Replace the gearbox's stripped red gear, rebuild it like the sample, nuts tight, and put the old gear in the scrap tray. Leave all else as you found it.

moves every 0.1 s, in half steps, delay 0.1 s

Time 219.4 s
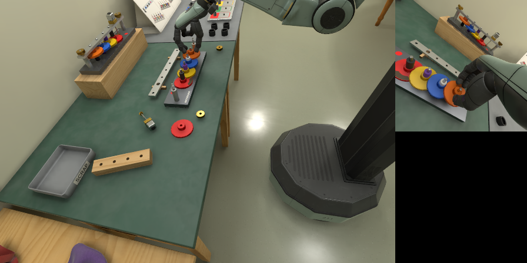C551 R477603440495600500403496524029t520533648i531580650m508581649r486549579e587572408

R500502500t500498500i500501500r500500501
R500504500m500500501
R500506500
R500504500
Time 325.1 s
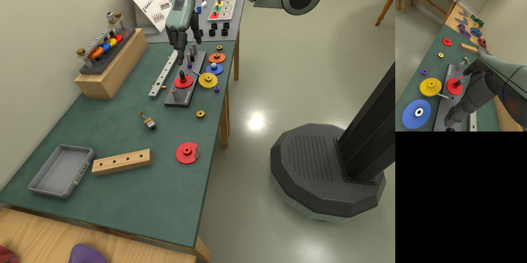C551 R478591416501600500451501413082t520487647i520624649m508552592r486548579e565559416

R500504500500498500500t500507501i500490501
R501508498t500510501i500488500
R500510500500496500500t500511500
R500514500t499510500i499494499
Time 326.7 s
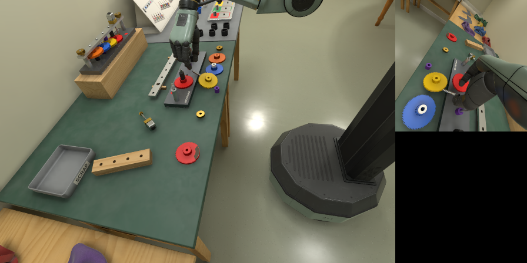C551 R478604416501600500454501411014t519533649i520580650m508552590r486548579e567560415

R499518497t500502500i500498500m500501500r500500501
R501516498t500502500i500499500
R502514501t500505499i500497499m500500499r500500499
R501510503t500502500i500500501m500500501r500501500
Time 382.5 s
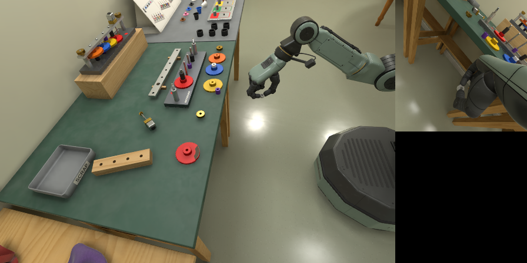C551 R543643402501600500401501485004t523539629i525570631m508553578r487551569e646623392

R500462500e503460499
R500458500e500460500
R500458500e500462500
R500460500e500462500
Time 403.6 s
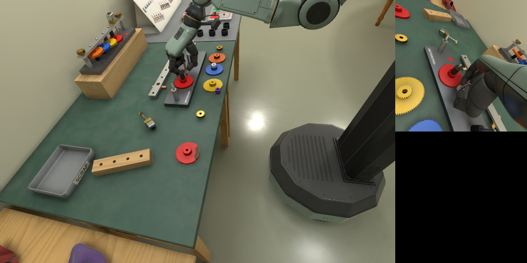C551 R470614417501600500410501456003t522539628i524570630m508553578r487551569e576568409

Rt500501500i500499500
Rt500499500i500501500
hold
hold
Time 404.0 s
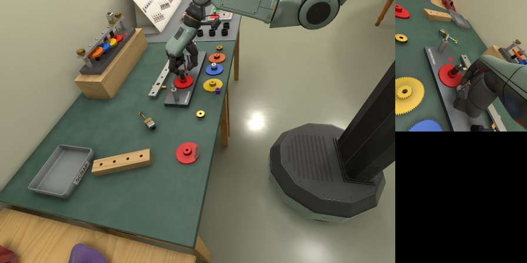C551 R470614417501600500410501456005t522538629i524571631m508553578r487551569e576568409

Rt500499500i500501500
Rt500497500i499503500
Rt500493500i499508500m500500502r500499502
Rt500495500m500499506r500498505
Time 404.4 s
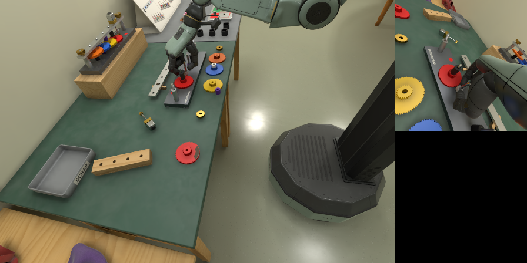C551 R470614417501600500410501456008t522536629i524573631m508553578r487551570e576568409

Rt500498500m500499508r500498507
Rm500500507r500499506
Rt500501500m500500505r500499505
Rm500500503
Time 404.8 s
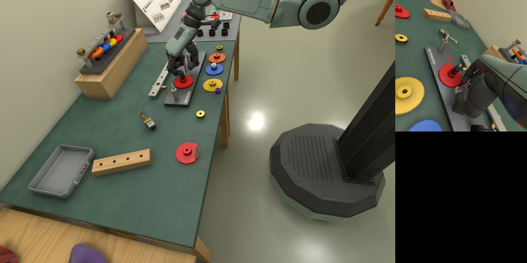C551 R470614417501600500410501456014t522533629i523580631m508552587r487549577e576568409

Rm500500502
Rr500500501
hold
R500494500
R499486502
R501478503
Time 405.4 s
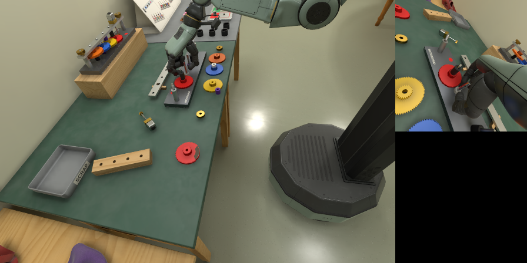C551 R470613417501600500410501456014t522533629i523580631m508552589r487548580e576568409

R503470502
R502458501
R499452502500500500500
R499450502
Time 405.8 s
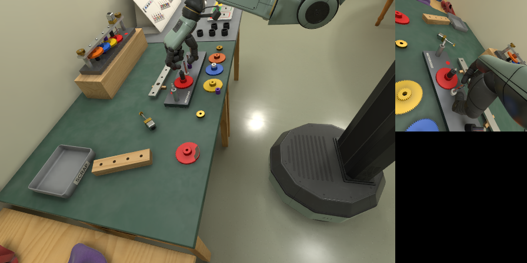C551 R470606417501600500410501456014t522533629i523580631m508552589r487548580e575567409

R500452500
R508462495500506500500
R517474489500512500500
R526486481499520502500
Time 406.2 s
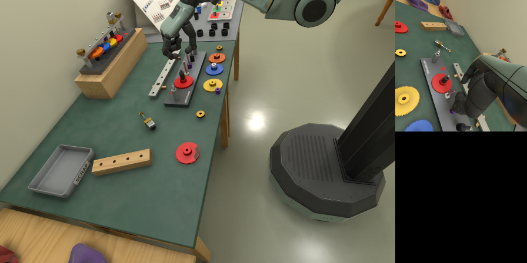C551 R471596417501600500409500458014t522533629i523580631m508552589r487548580e574566410

R533496479499524502500
R539500477499526502500
R539498477501526503500
R539500477501526503500
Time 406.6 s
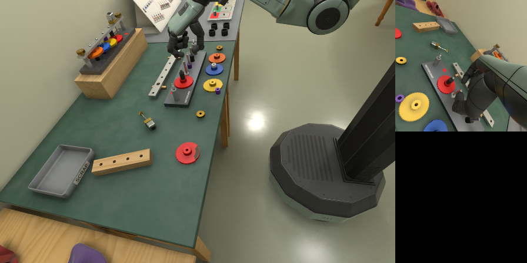C551 R478594412499600499403499474014t522533629i523580631m508552589r487548580e583572405

R539500477499524502500
R539500477499524502500
R536500478499526502500
R533502479500526500500
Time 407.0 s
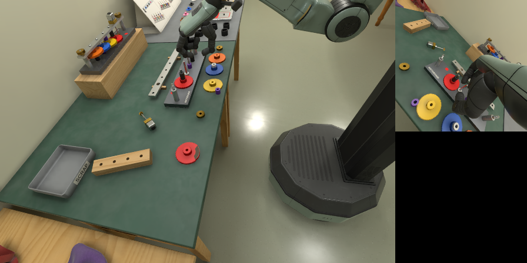C551 R486594407496600499400496494014t522533629i523580631m508552589r487548580e594576400

R530506479502526501500
R526510481502524501500
R521514483500520500500
R514512485498514499500
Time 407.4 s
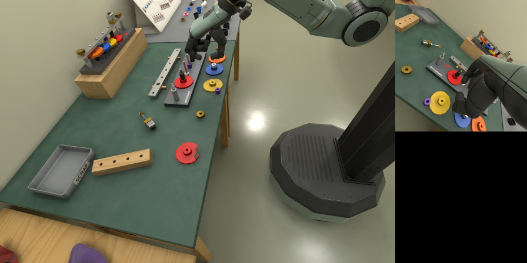C551 R493595403495600500401495514014t522533629i523580631m508552589r487548580e603578396

R511510490501510498500
R506504494501506498500
R501502498
hold
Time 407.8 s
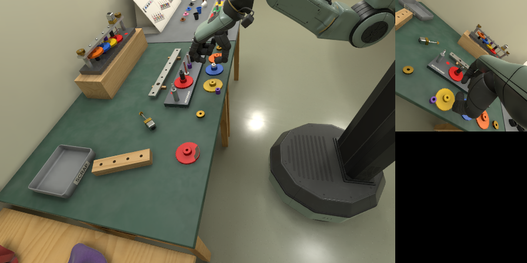C551 R496597401496600501403496523014t522533629i523580631m508552589r487548580e606579395

hold
hold
Rt500498503i500503504m500500503
Rt501488513i500515515m499504521
Rt500473520i502532519m498523546
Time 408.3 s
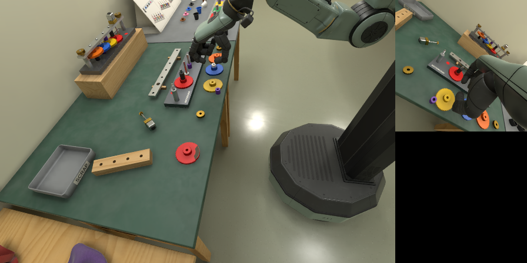C551 R496597401496600501403496523015t522533629i523580632m508552590r487548580e606579395

Rt499463515i505535513m499551554
Rt498469506i506525504m501562538
Rt498482500i506510500m502550514
Rt498491499i504506499m502527501
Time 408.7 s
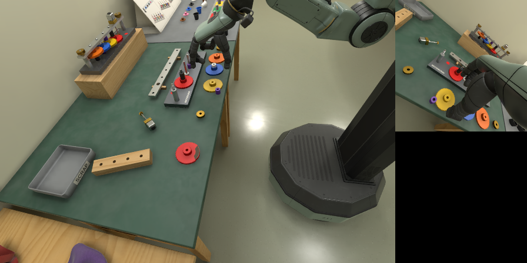C551 R496597401496600501403496523094t521496649i527619651m507598649r487548580e606579395

hold
Rt499501500i501500500m500500499
Rt500505501i500496500m500494500
R500502500t500509501i500492500m500490500
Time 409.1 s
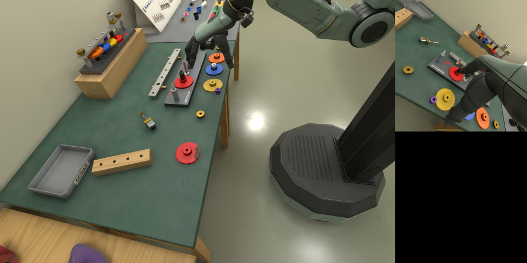C551 R496597401496600501403496523115t519488648i531623650m508624650r487548580e606579395

R500508500t500510500i500491499m500489500
R500512500t500511500m500489500
R500514500t500510500i500494499m500489500
R500514500t500511500i500493500m500489500
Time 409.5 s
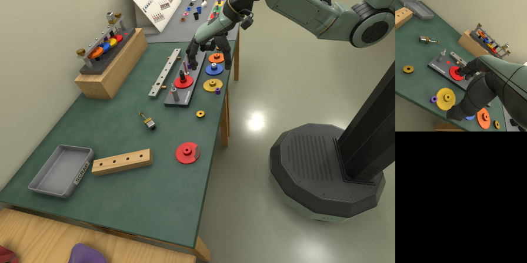C551 R496599401496600501403496523093t520500649i531612650m508611650r487548580e606579395

R501516498t500511500i500490500m500489500
R501516498t500511500i500490500m500489500
R501514498t500511500i500489500m500489500
R500514500t500510500i500489500m500489500
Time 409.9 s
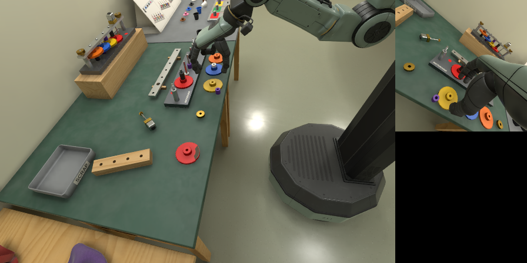C551 R496602400496600501403496523067t520513649i531601650m508597650r487548580e608579395

R500516500t500509500i500489500m500489500
R500518500t500509500i500489500m500495500
R501518498t500509500i500490500m500495500
R501516498t500503500i500495500m500496500
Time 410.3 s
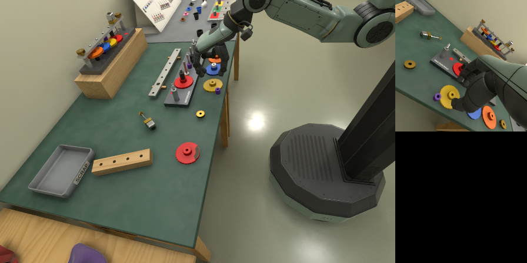C551 R496606400496600501403496523042t520525649i531588650m508584650r487548580e609579395

R500516500t500503500i500496500
R499516502i500499500m500499500
R499514502t499500500
R502512501t500501500m500499500
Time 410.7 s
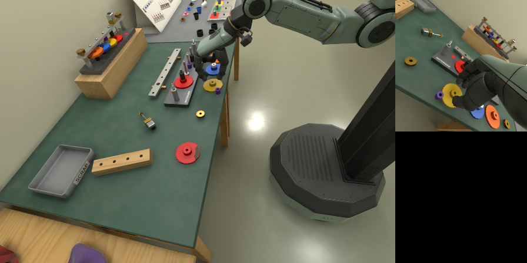C551 R496610400496600501403496523032t520530649i531581650m508581650r487548580e611579395

R502510501t500501500m500499500
R500506500t500502500i500499500
Rm500501500
hold
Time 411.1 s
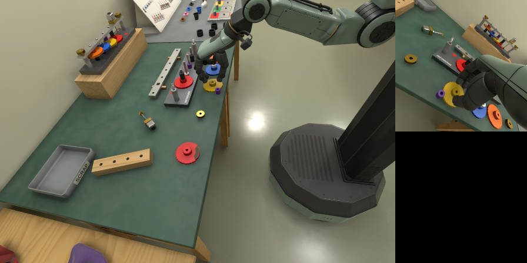C551 R496612400496600501403496523031t519531649i531581650m508580650r487548580e611580395

hold
R499502502t500501500m500499500
R499506502t500505499i500498499m500497499r500500498
R501506503t500501500i500499500m500499500r500501500
